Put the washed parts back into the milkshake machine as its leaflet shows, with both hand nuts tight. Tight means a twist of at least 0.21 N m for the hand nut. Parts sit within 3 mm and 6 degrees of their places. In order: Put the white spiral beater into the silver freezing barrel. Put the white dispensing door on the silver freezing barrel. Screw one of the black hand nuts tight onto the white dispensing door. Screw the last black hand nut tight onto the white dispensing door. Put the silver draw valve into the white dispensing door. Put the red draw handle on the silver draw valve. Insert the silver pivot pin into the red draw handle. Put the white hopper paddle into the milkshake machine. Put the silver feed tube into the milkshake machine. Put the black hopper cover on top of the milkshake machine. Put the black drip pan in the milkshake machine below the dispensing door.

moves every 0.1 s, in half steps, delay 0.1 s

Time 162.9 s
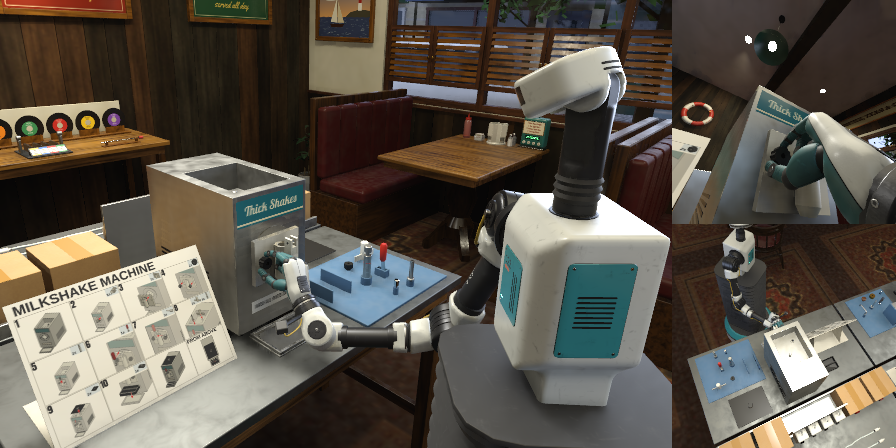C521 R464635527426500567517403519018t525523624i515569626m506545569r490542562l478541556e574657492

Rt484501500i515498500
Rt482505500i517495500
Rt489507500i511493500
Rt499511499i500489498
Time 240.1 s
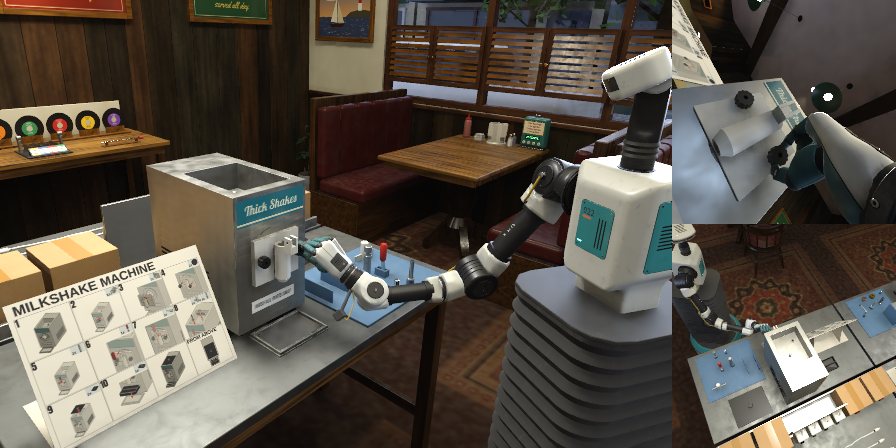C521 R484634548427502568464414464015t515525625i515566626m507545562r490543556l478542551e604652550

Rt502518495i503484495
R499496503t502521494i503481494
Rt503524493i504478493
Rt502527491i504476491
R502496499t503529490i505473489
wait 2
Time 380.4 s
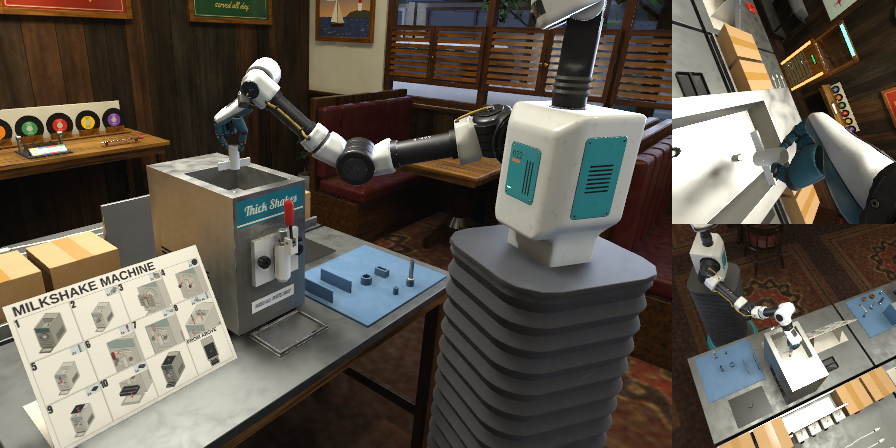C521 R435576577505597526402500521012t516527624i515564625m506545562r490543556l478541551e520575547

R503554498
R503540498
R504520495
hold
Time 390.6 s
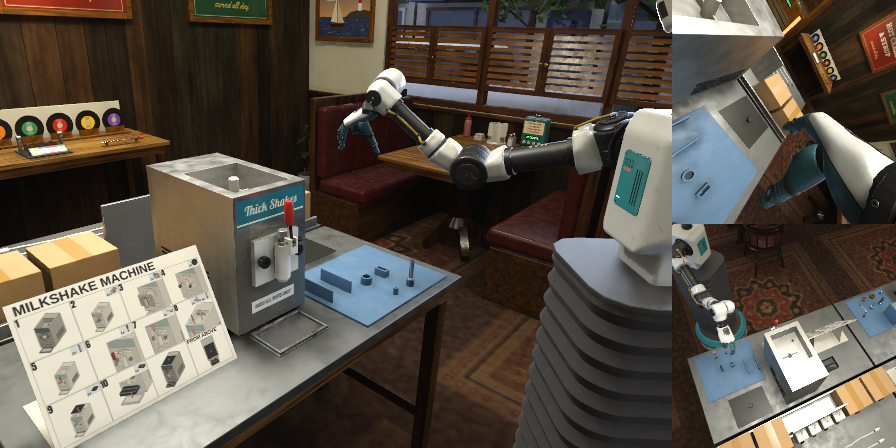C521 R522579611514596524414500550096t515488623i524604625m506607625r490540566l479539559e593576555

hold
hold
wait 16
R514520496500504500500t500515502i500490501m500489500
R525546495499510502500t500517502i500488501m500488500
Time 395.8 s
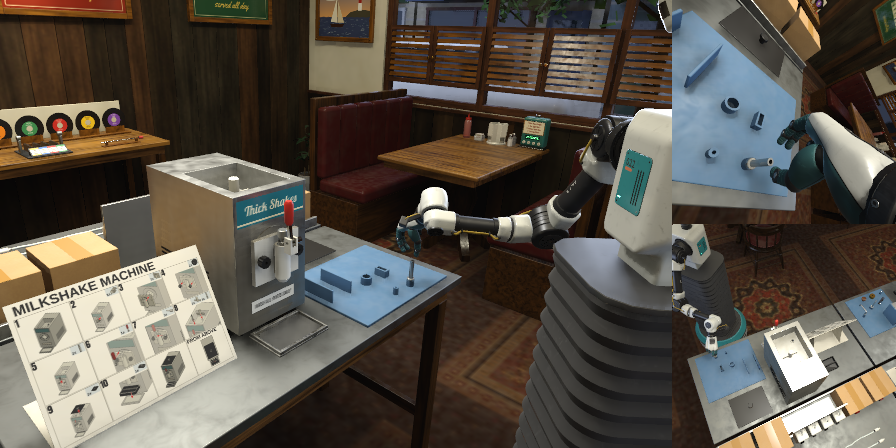C521 R566659602518598512444500583035t515522624i523572626m506572625r490540566l479539560e651619558

R507536501
R506532502
R503518503
R500506500499500502500
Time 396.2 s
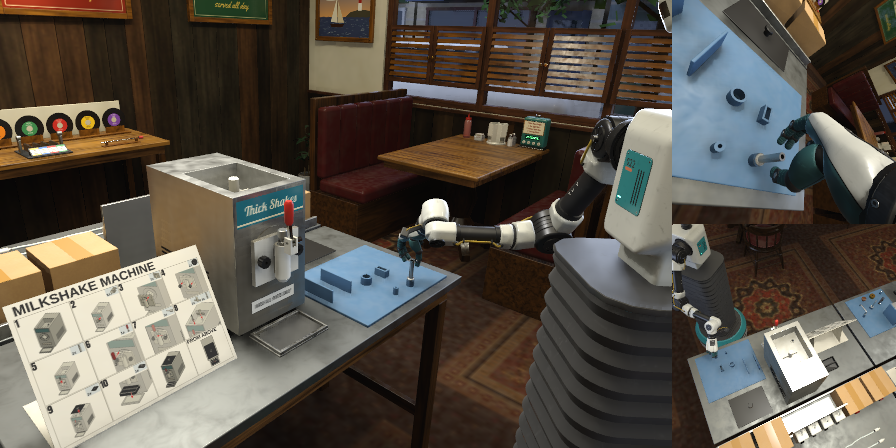C521 R568667602518598512444500583035t515522624i523572626m506572625r490540566l479539560e652620556

hold
hold
hold
Rt500506500i500494500m500495500
hold
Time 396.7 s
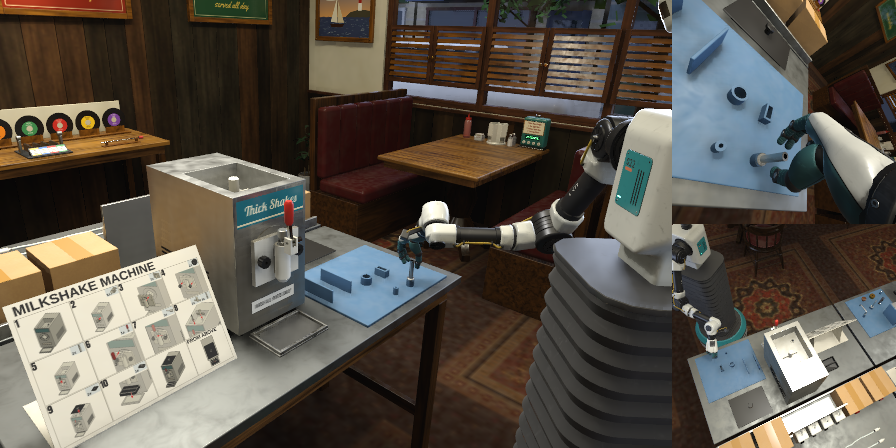C521 R568667602517598511444500583035t515522624i523572626m506572625r490540566l479539560e652620556

Rt500506500i500494500m500495500
Rt500505500i500494500m500495500
Rt500504500i500494500m500495500
Rt500504500i500494500m500495500
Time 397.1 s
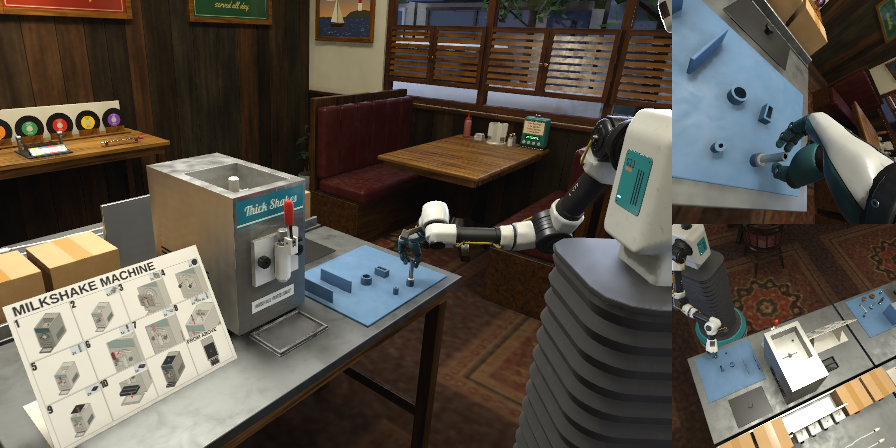C521 R568667602517598511444500583019t515530624i524563626m506565625r490540566l479539560e652620556

Rt500504500i500494500m500495500
Rt500504500i500494500m500495500
Rt500505500i500493499m500495500
Rt500503500i500494499m500495500
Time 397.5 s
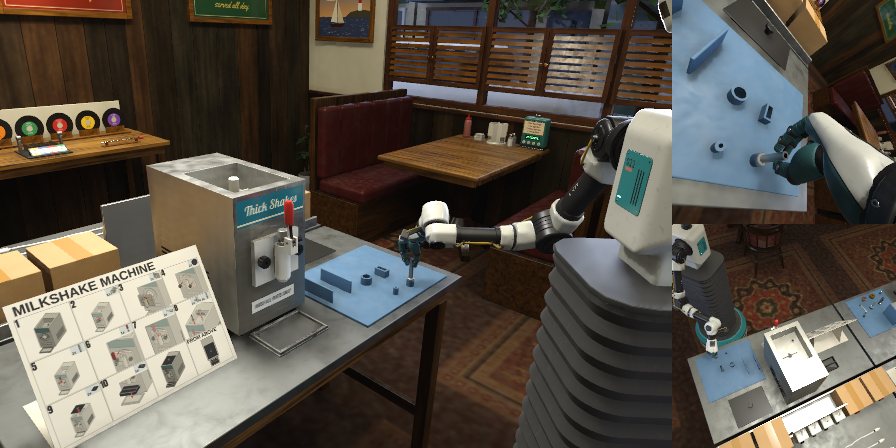C521 R568667602517598511444500583009t515534625i524556626m506559625r490540566l479539560e652620556

Rt501504499i500497499m500499499
Rt501511496i499496498m500496497r500500498l500501498
Rt502518493i498494497m500494496r500500497l501500497
Ri498493497m500492496r500500497l501500497
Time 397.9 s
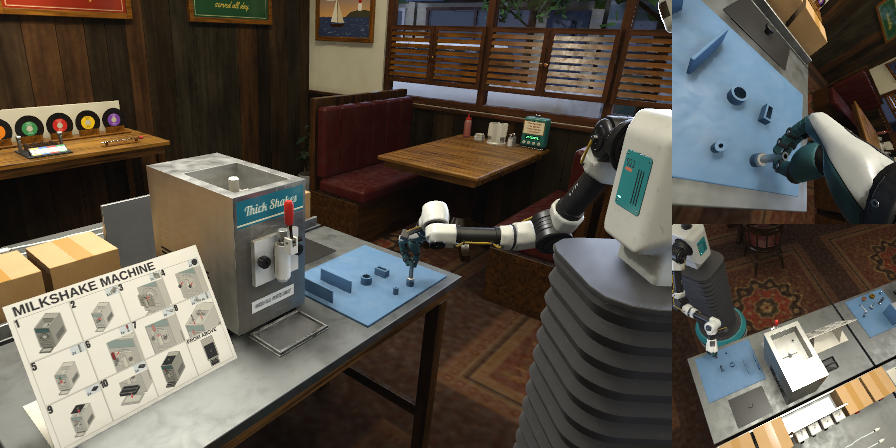C521 R568667602517598511444500583005t515536624i524553625m506558625r490540565l479539559e652620556

Ri498492497m500491496r500500497l501500497
R500492497m499490496r500500497
R500476497r500500497l500500498
R496456499i498494498r500500497l500500498
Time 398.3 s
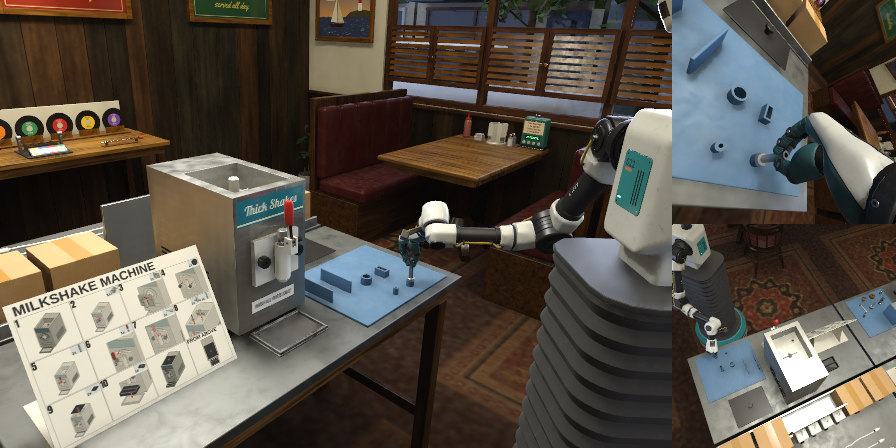C521 R568667602517598511444500583003t515537624i524552625m506558625r490540561l479539555e652620557

R486442501
R473436504503502500500r500501497l500501498
R452430504
R432424503504502501500
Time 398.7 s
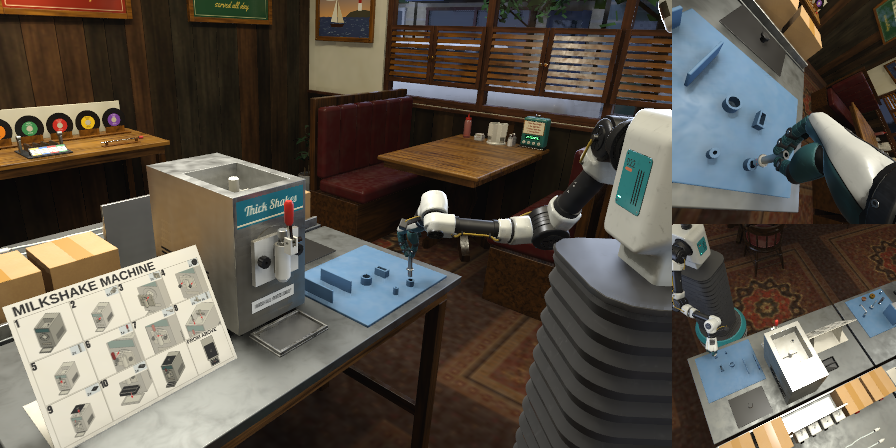C521 R564656603517598512445499583003t515537624i524552625m505558625r491540558l479540553e646618559

R419418503504502501500t501515495i498493497r499501499l500501499
R417412503
R419406500503502500500
R426400495i498494498r500502499l500501499
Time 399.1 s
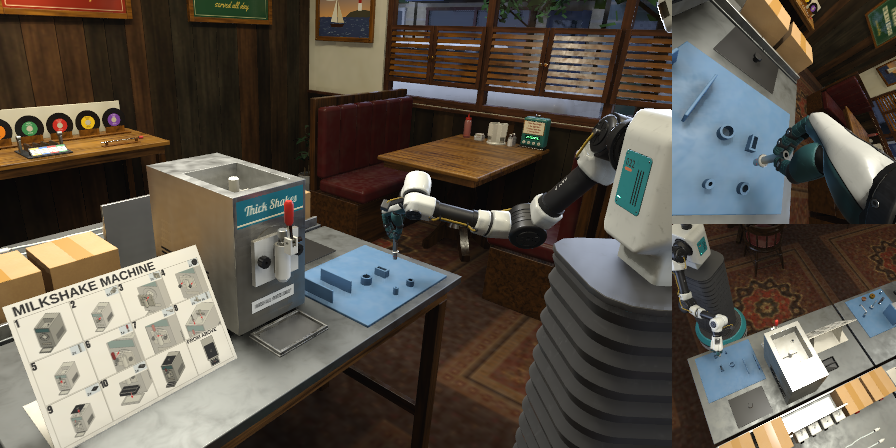C521 R549641604517598514446497584003t515537624i524552625m505558625r490541557l478541552e627614554

R430396491
R435394490501500498500
R444394489
R452394486498498499500
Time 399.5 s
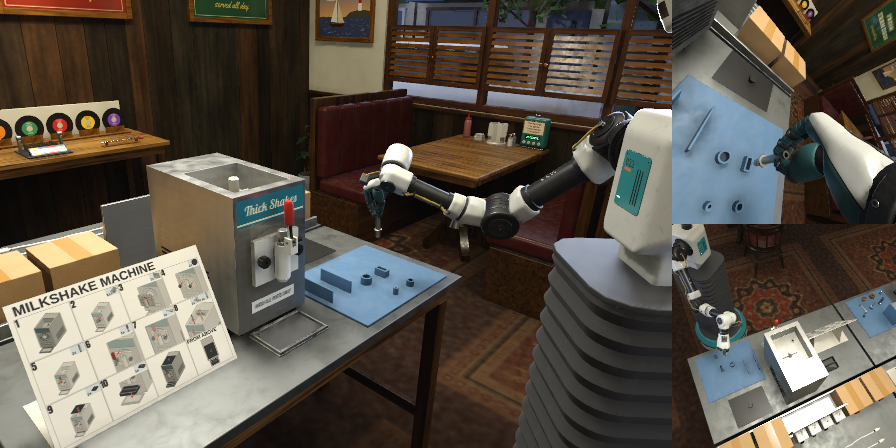C521 R535621603518597514446497584003t515537624i523552625m505558625r490543556l478542551e608603549

R462392483498496499500
R468388479498496499500
R469386474500496500500
R470384470498494499500
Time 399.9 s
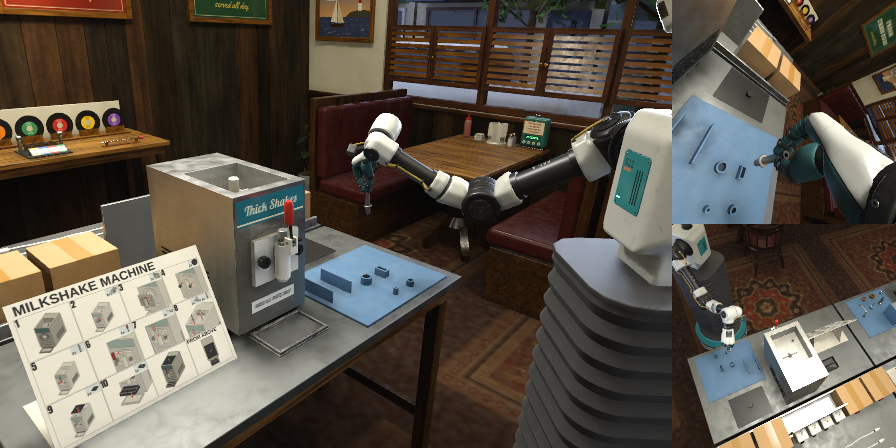C521 R527601600518597513445499583003t515537624i523552625m505558625r490543556l478542551e595591546

R476384467498494499500
R482384469498494499500t501515495m501490495
R486384470497494500500
R489388473498494499500
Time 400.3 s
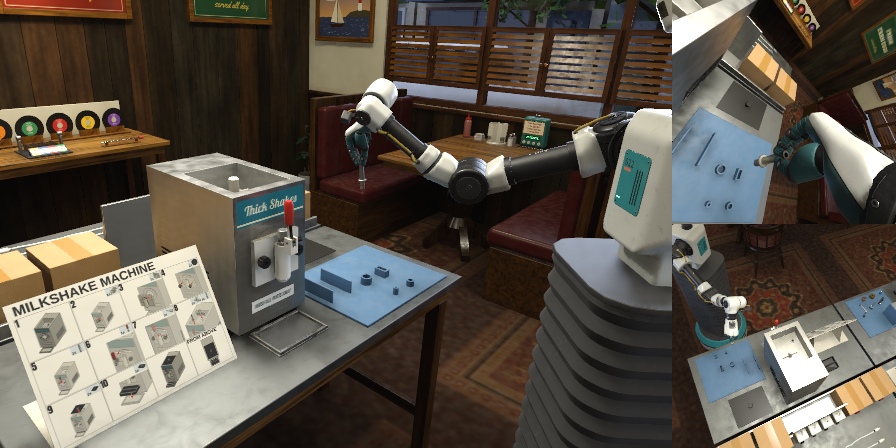C521 R522579594519597513441500581003t515537624i523552625m506558625r490543556l478542551e586576542

R493400474498494499500
R497420479500494500500
R499452486t501513495i499496498m499491495
Rt500511497i500498499m499492496
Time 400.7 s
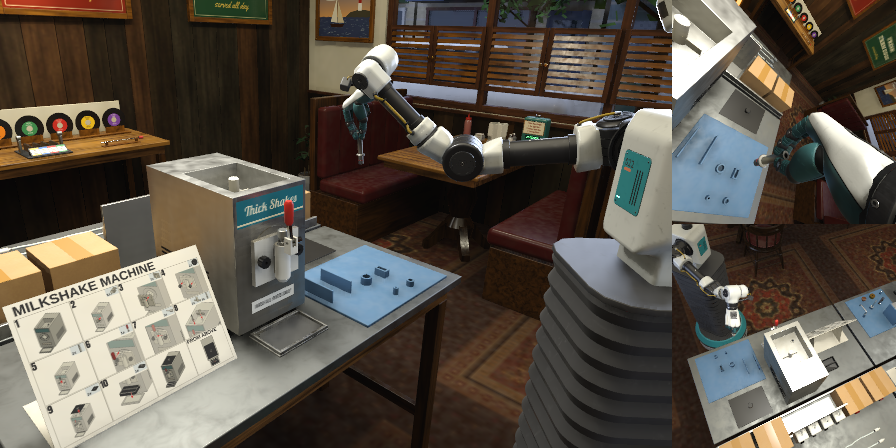C521 R520562590519597513438501579003t515536624i523552625m507558625r490543556l478542551e581564539

R503496497
hold
Rt501511496i499497499
B500498502
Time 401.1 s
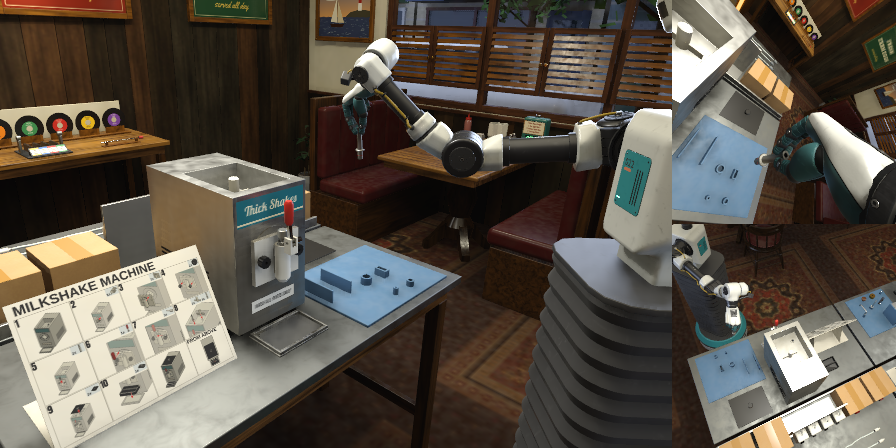C521 R520561590518597513438501578004t515536624i524552625m506558625r490543556l478542551e581564539

Rt501512496m500491496 B500494507
B501487516
Ri499496499 B501479525
Ri499496498 B502471533
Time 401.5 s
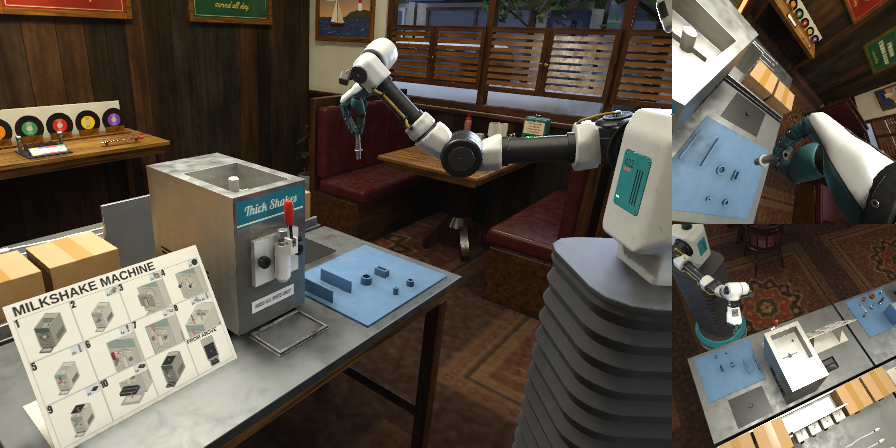C521 R517561588518597514436501576004t515536624i524552625m507558625r490543556l478542551e579564540

Rt501513495m499490495 B503465540
Rt501514495 B504459547
B504454554
B504451558
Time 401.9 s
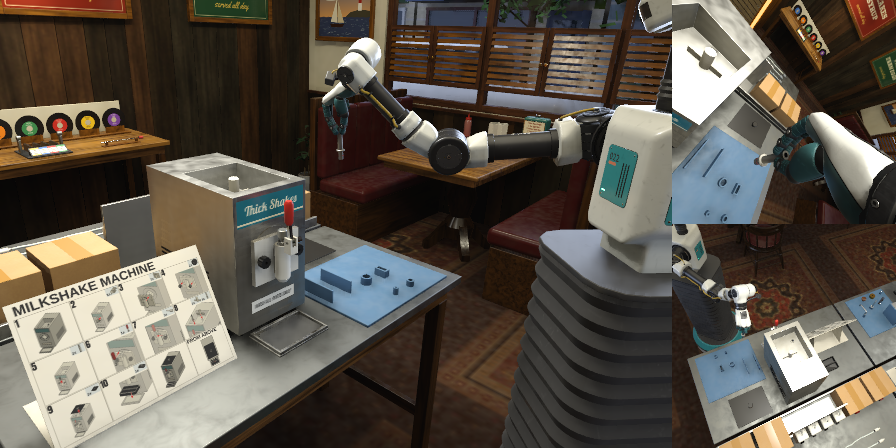C521 R502561586516597516427501568003t515537624i524552625m507558625r490543556l478542551e569564545

B505447562
Rt501515495 B506445564
Ri498496499m499489495 B506444566
B506444566
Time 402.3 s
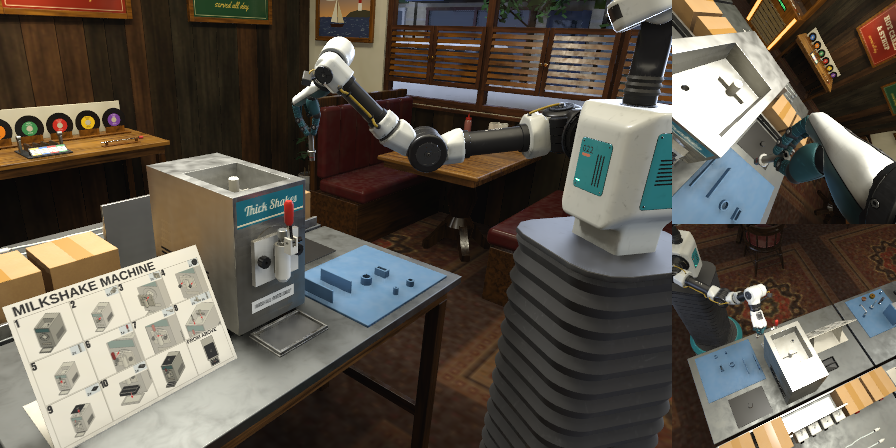C521 R482561577513597518416501554003t515537624i524552625m506558625r490543556l478542551e554564549

Ri498495498 B505445565
B505447561
B505451558
B505454554
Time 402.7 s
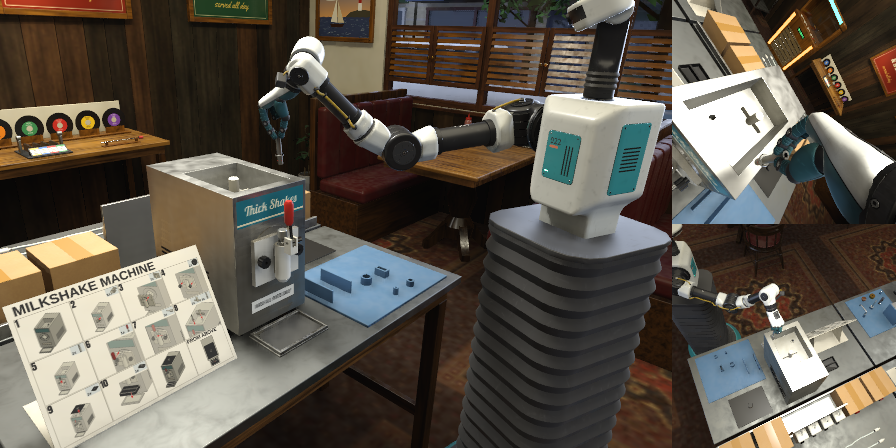C521 R462561566510597520407501538003t515537624i523552625m506558625r490543556l478542551e539564551

B504459548
B503465541
B502472533
B501478525
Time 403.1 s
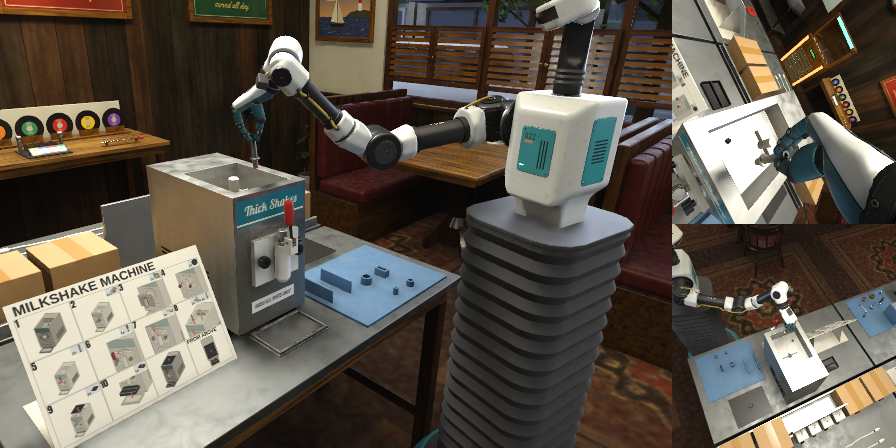C521 R450561554507597521403501525003t515537624i523552625m506558625r490543556l478542551e529564550

B500485517
B500493508
hold
hold
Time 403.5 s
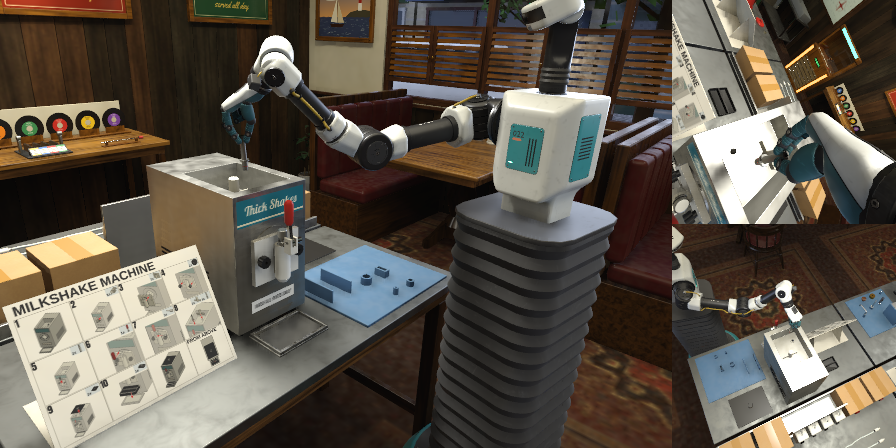C521 R447561551506597522402501521003t515537624i523552625m506558625r490543556l478542551e526564550

hold
hold
hold
R486514501498500502500
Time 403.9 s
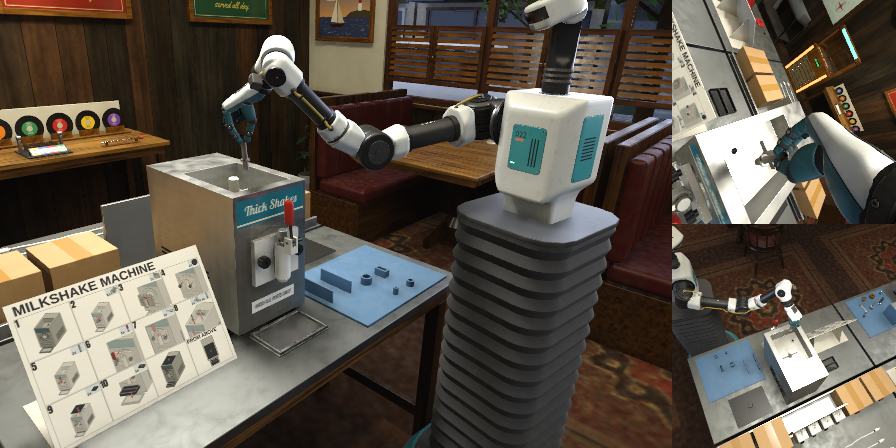C521 R447561551506597522402501521003t515537624i523552625m506558625r490543556l478542551e526564550

R473532495
R472556493498498502500
R483566495
R495572497i499496499m500489494
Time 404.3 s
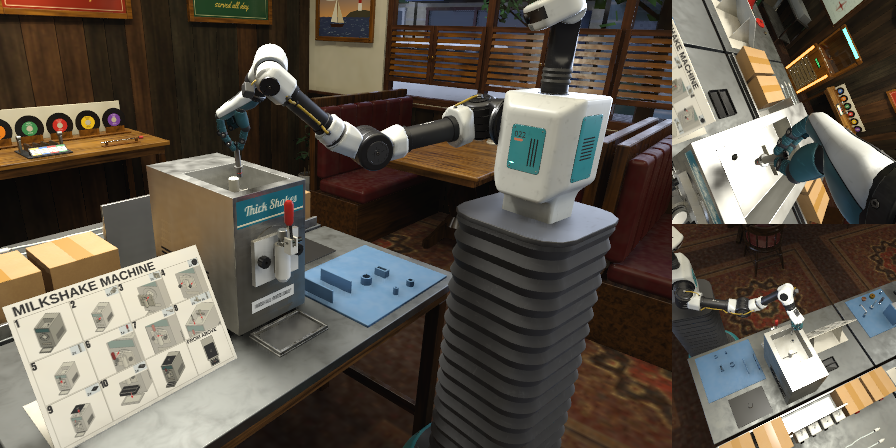C521 R442569550505598521402500521003t515537624i523552625m506558625r490543556l478542551e527568552

R500566498
R504554499
R504540499
R504522499
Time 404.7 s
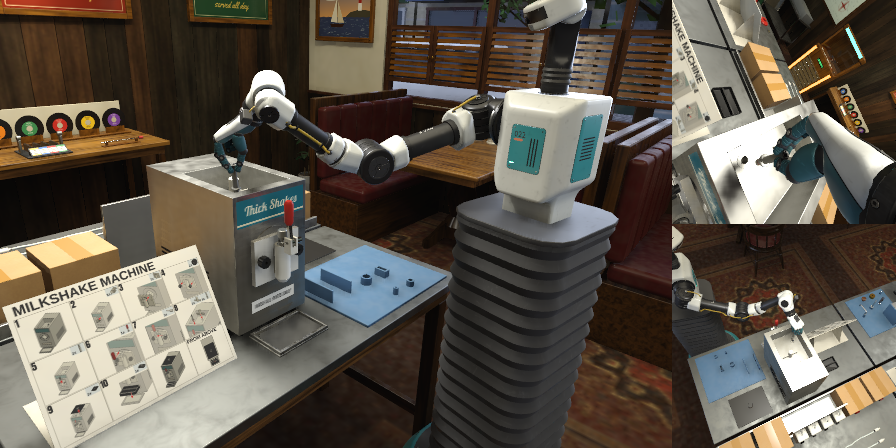C521 R441582550504598521402500520003t515537624i524552625m507558625r490543556l478542551e528576554

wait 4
R504496499
hold
R506496499t502516494
hold
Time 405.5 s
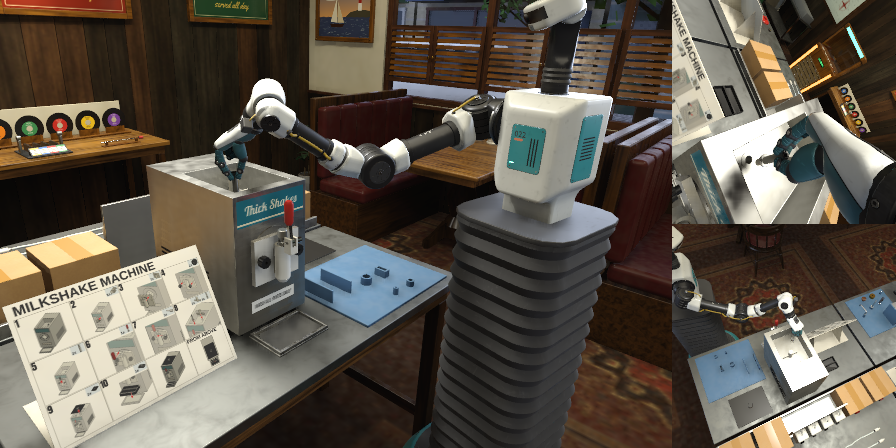C521 R441584550504598521402500520003t515537624i524552625m507558625r490543556l478542551e529577554

hold
hold
R506498499496500501500
R506502499494500503500
R504506499493502503500
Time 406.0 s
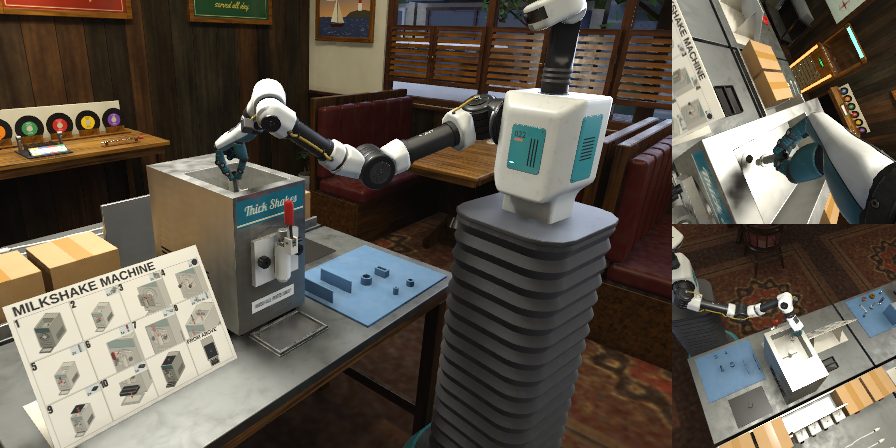C521 R441584550504598519402500520003t515537624i524552625m507558625r490543556l478542551e529578555

R504506499493502503500
R504504499493500503500
R504506499494500503500
R504506501494500501500
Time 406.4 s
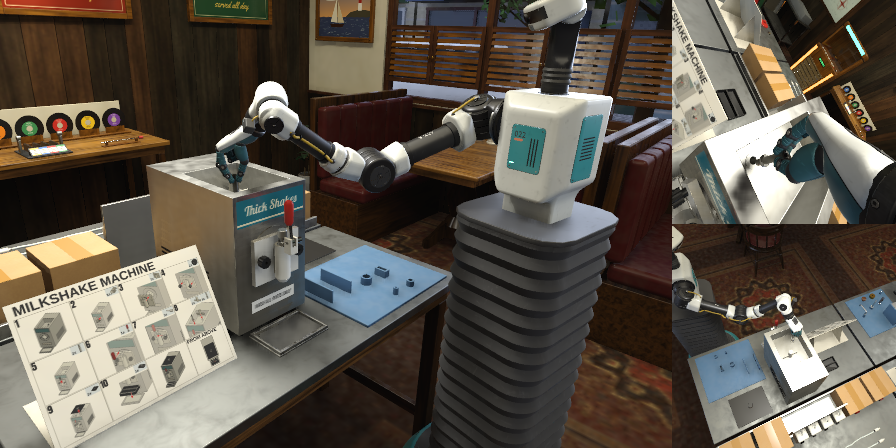C521 R441586549502599514402499521003t515537624i524552625m507558625r490543556l478542551e530581556

R504502501494500501500
R504500501
hold
hold
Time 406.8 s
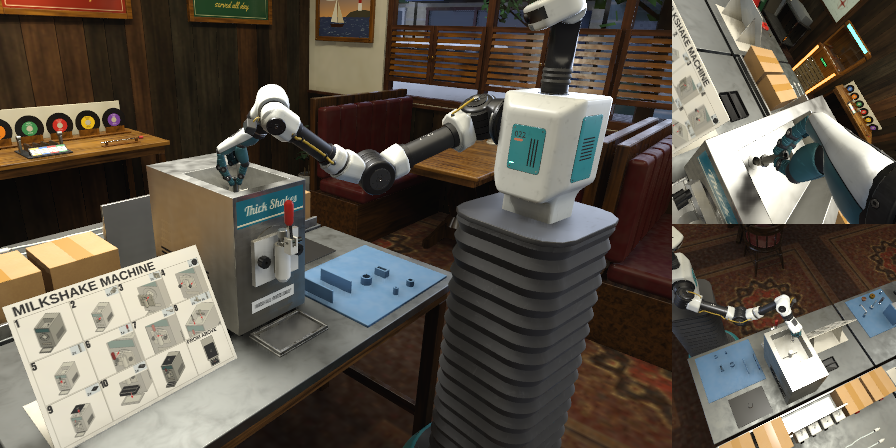C521 R441588549502599511402499521003t515537624i524552625m507558625r490543556l478542551e530582558

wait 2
R504496497498500502500
R501498496
R501498496498500502500
R501500496
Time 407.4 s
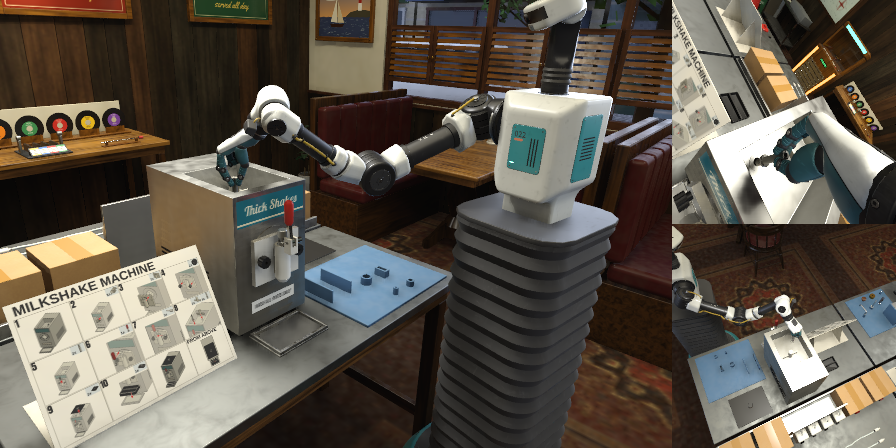C521 R441588549501599511402498521003t515537624i524552625m507558625r490543556l478542551e530583558

hold
R504500499
R504500499
R504500501
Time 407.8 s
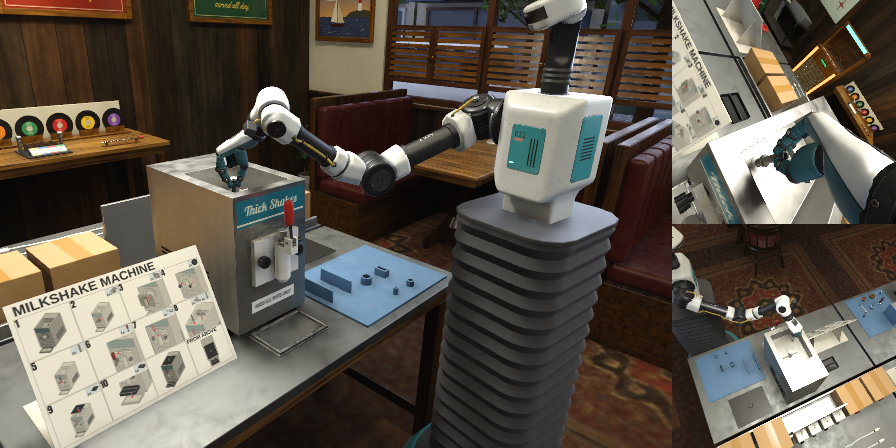C521 R441589549501599511402498521003t515537624i524552625m507558625r490543556l478542551e530583558

R504500499
R504500499
R504500499
R504502499i499497498
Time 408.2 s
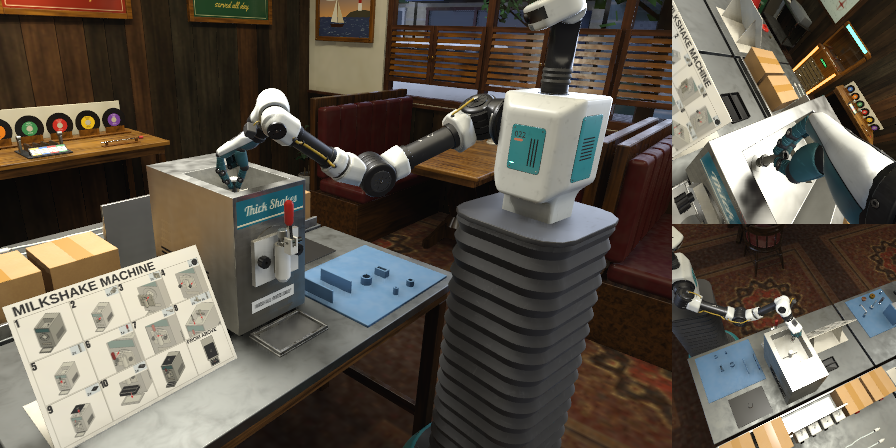C521 R441590549501599511402498521003t515537624i524552625m507558625r490543556l478542551e530584558

R504504499
R504506499
R502506500
R502506500
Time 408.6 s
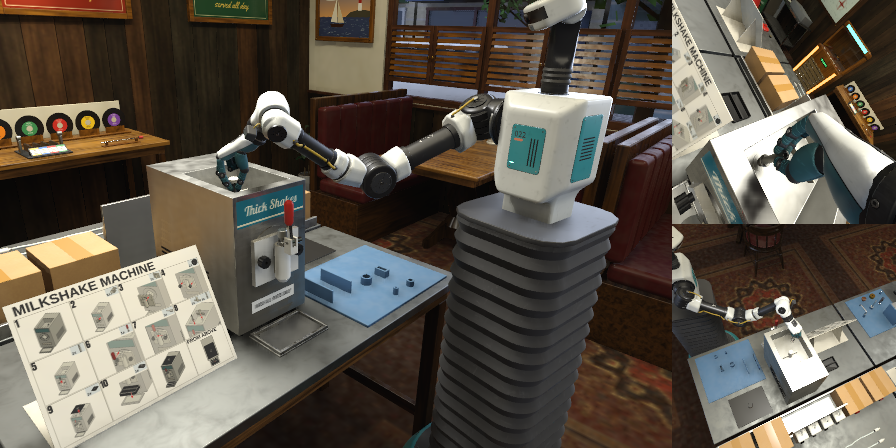C521 R441592549500599510402498521003t515537624i524553625m507559625r490543556l478542551e531585558

R502506500
R504504501
R504504501
R506504499
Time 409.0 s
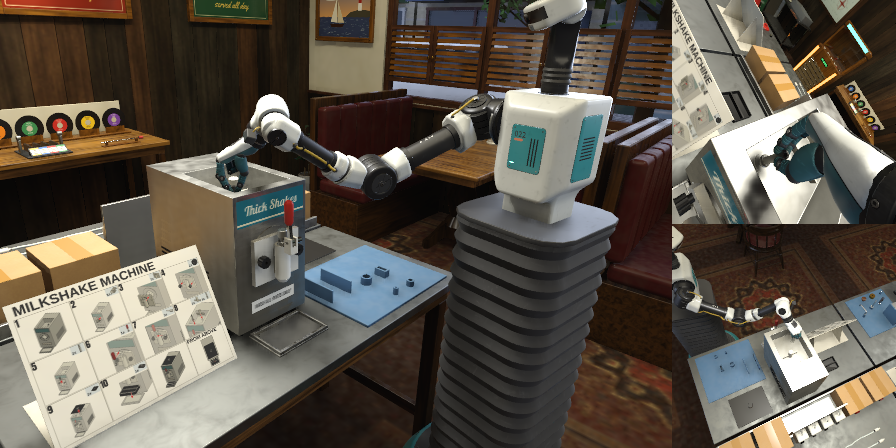C521 R441593549501599511402498521003t515537624i524553625m507559625r490543556l478542551e531586559

R506504499
R506504499
R504502499
R504502499
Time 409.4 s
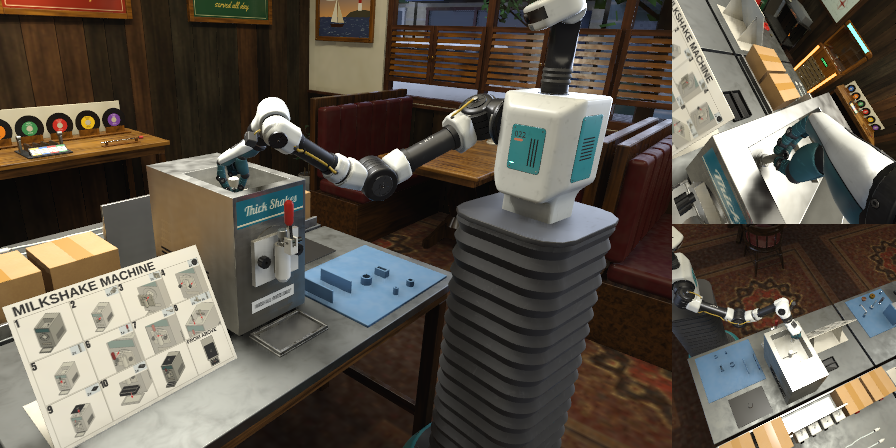C521 R441595549500599511402498521003t515537624i524553625m507559625r490543556l478542551e531587559

hold
hold
Ri499497500
hold
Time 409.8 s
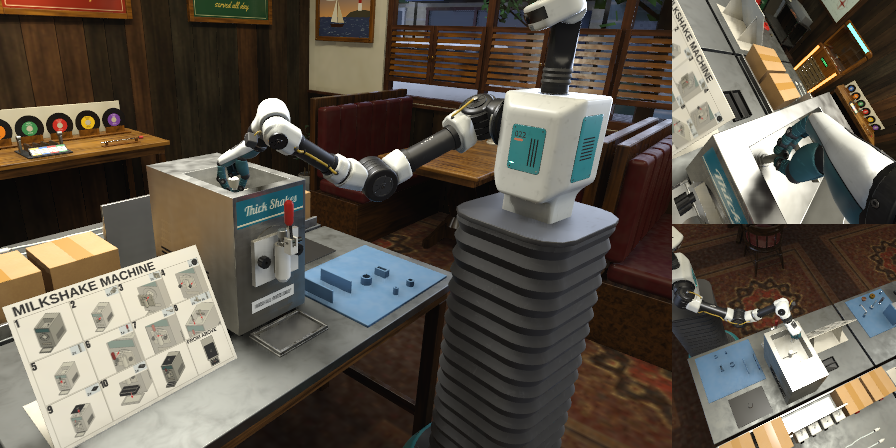C521 R441595549500599511402498521003t515537624i524553625m507559625r490543556l478542551e532587559

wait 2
Rt501508497i500498499m499494497
Rt500501500i500501500m500499500
Rt500498500i500503500m500502500
Rt500496500i500505500m501504500
Rt500490500i501516501m500510500r500499502l500499501
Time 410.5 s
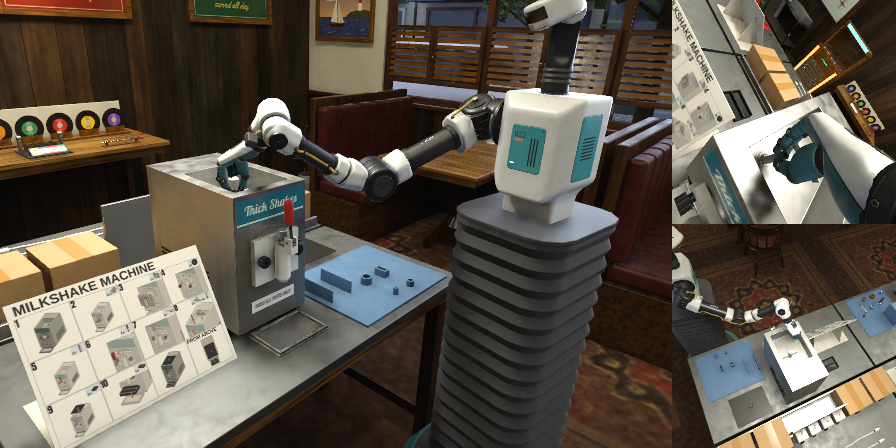C521 R441595549500599510402498521007t515535624i524555626m507561625r490543556l478542551e532587559

Rt500490500i499515499m500510500r500497503l501498505
Rt500494500i499508499m499505500r500498506l500499503
Rt500499500m499499500r500499504l501499505
R504482497l501499504
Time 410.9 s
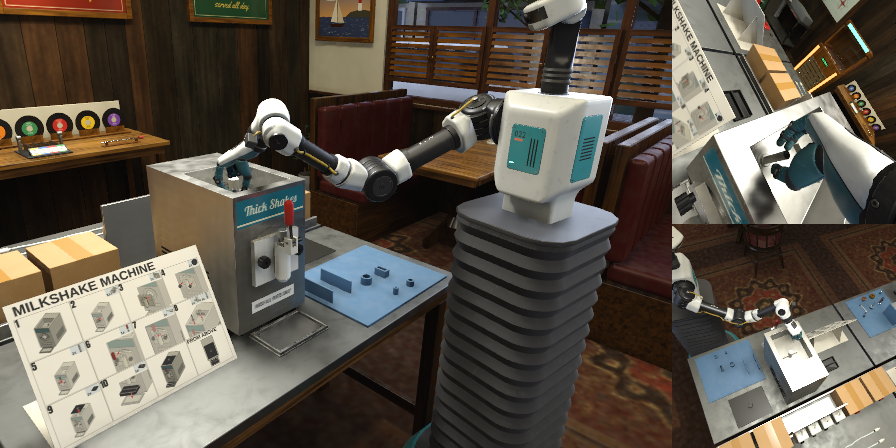C521 R441595549501599510402498521028t515526624i523568625m506570625r490540561l478540554e532587559

R504458489r500500502
R502436487500502502500r500500502l500500502
R501426494r500500502l500500502
R501432516504504499500r500500502
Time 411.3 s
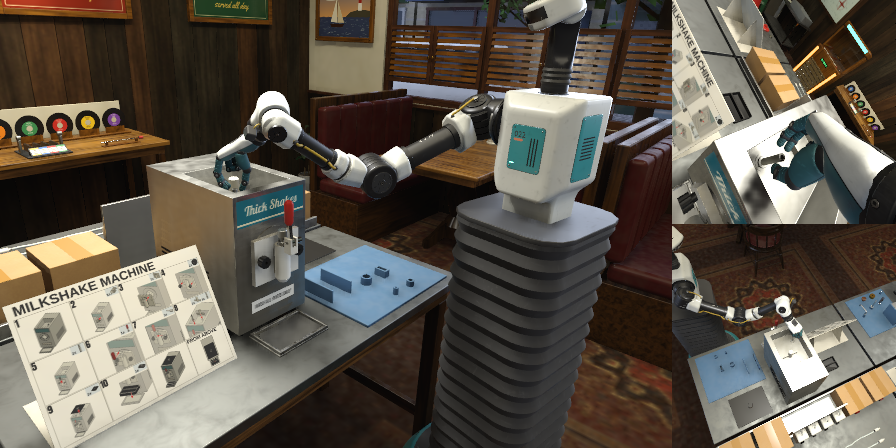C521 R441588547500599511402498522026t515526624i523568625m506568625r490540563l479539559e530581556

R503448548508506499500r500500502
R506474578514510497500r500500502
R512498599516512497500
R516510609518514497500
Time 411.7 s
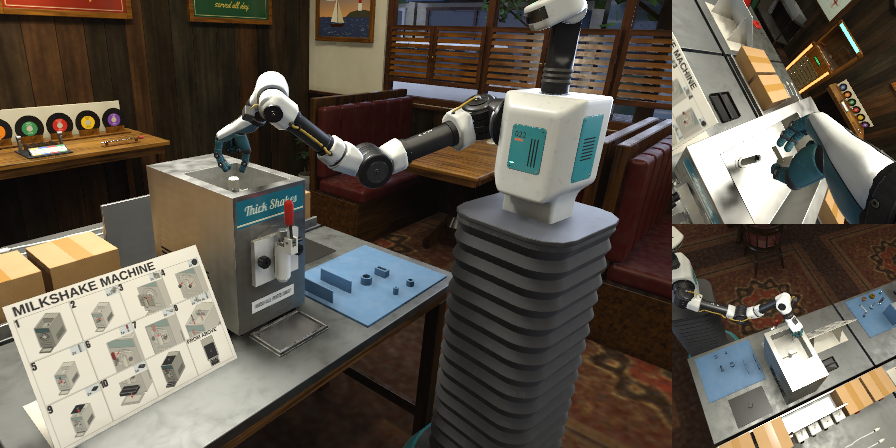C521 R441580557502599517404497526026t515526624i523568625m506568625r490540566l479539560e527579561

R520514616520516496500
R520510616522516496500
R520506618522516496500
R522502618522516496500
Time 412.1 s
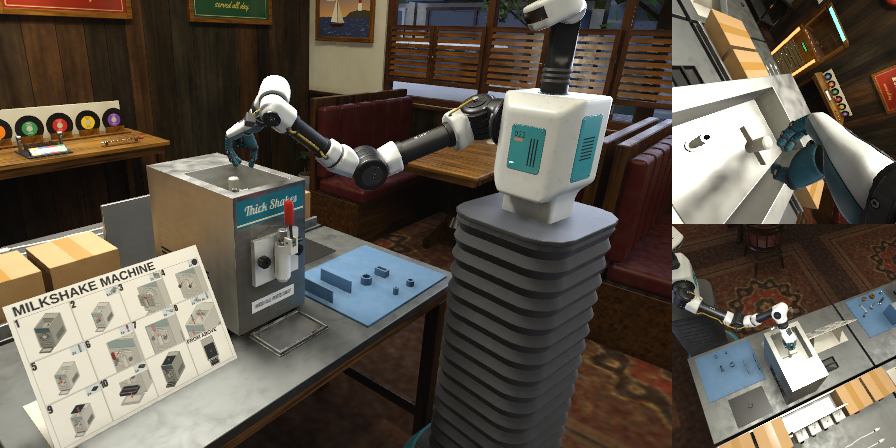C521 R444583581507596529407496535026t515526624i523568625m506568625r490540566l479539560e527584574

R528500617524516496500
R534498616523516494500
R535494611525518493500
R536490607526518495500
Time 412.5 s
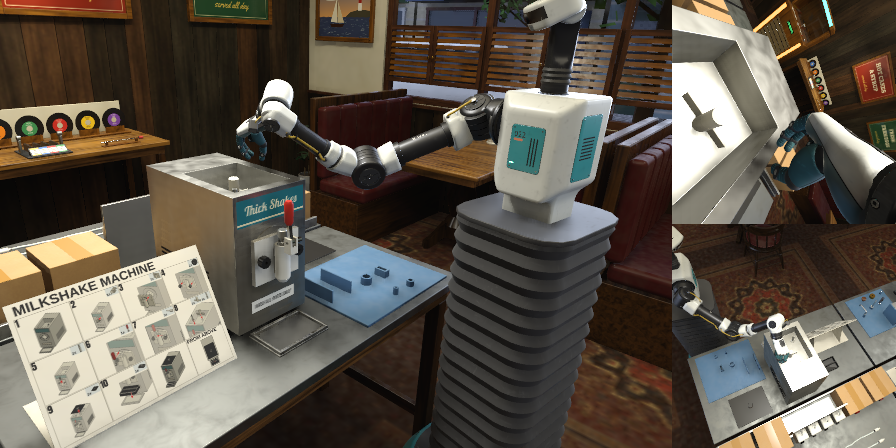C521 R449583604513590542411493544026t515526624i523568625m506568625r490540566l479539560e528586589

R538488605528518495500
R540482606529516494500
R545480608531518494500
R546480607533518494500
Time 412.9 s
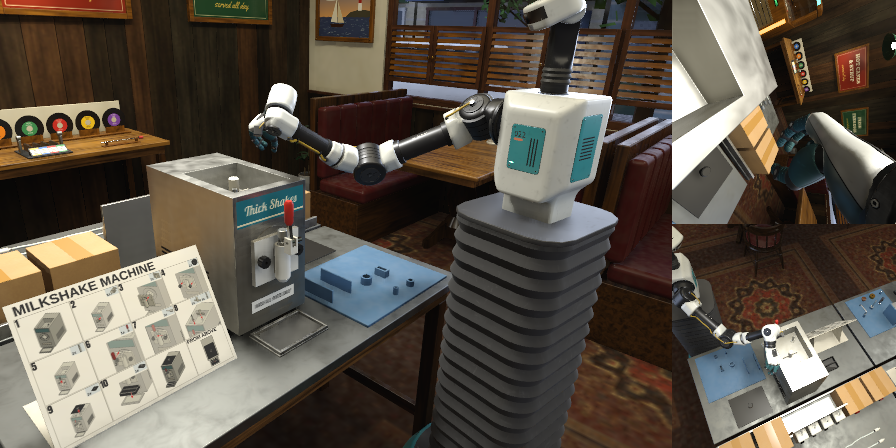C521 R456581626522580556416486553026t515526624i523568625m506568625r490540566l479539560e532587603

R548486607535518493500
R544500604537514493500
R535520601538510495500
R521546592530504496500
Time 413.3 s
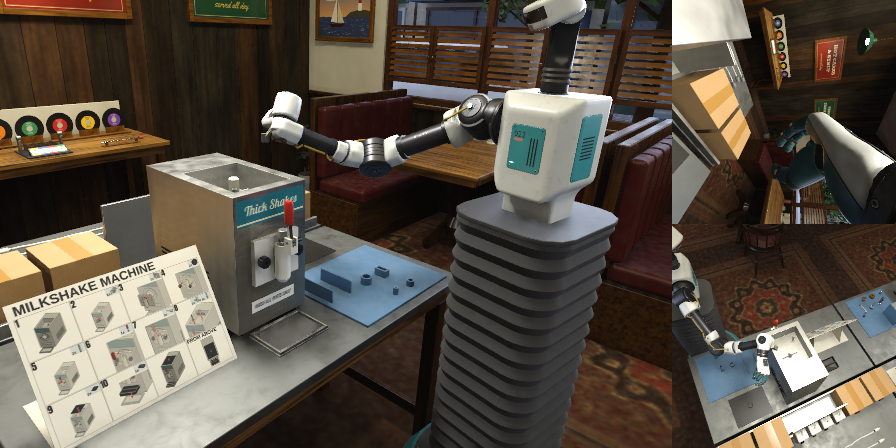C521 R464580647531564570421476557026t515526624i523568625m506568625r490540566l479539560e539586621

R508572576518498497500
R498592555504494499500
R493604538494492501500
R495610527486492503500
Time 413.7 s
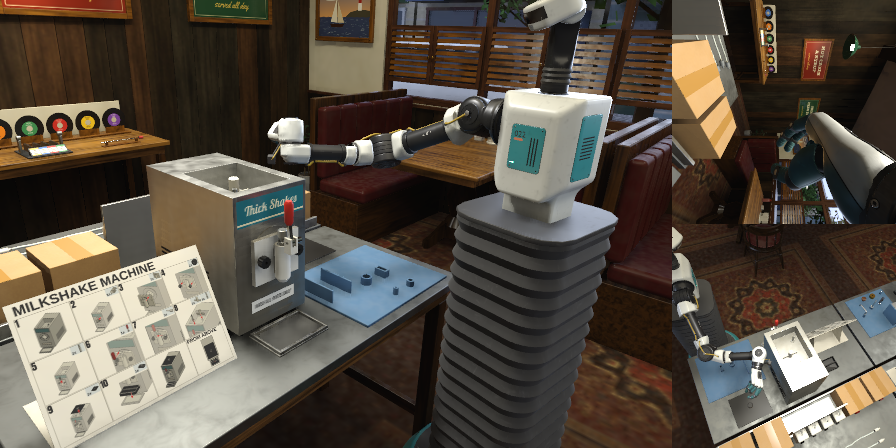C521 R465594662531556577420472553026t515526624i523568625m506568625r490540566l479539560e547585631

R499616518480492504500
R505618513476494504500
R508616509471496507500
R507612505467498508500
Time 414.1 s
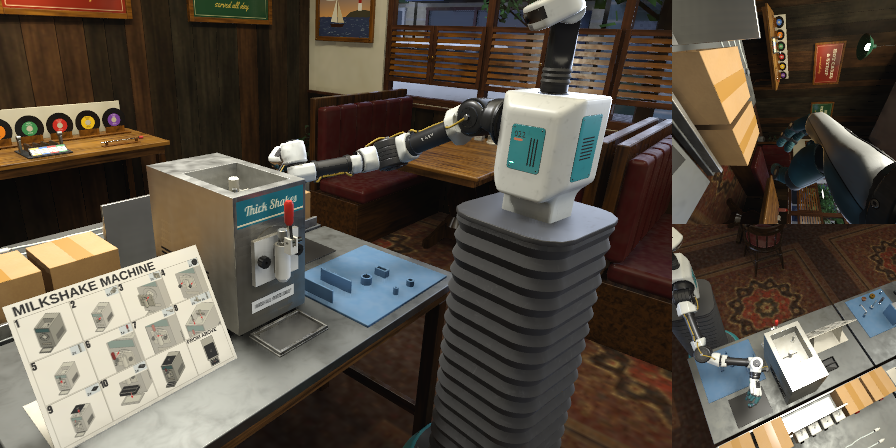C521 R464618666527566570418477553026t515526624i523568625m506568625r490540566l479539560e551589634

R506610499465498511500
R507606493463500511500
R510600488461502511500
R513594483460506514500
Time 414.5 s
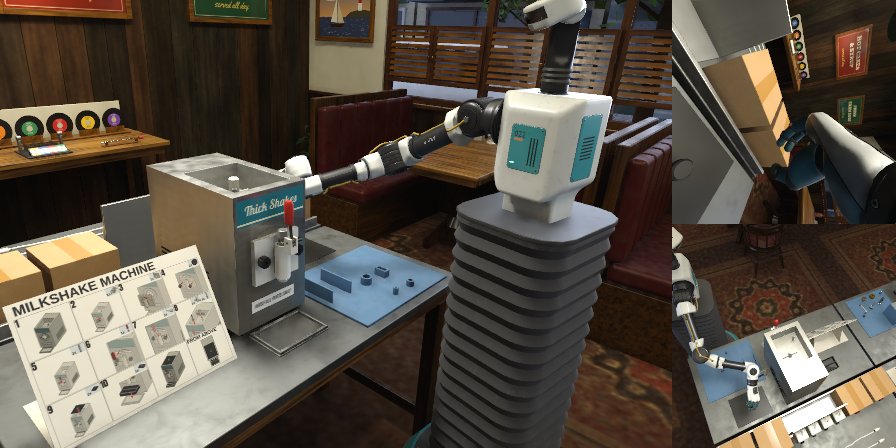C521 R465641665522582553419485557026t515526624i523568625m506568625r490540566l479539560e555592634

R514588479460506514500
R514578477462508513500
R512566475464508513500
R510552476470506512500
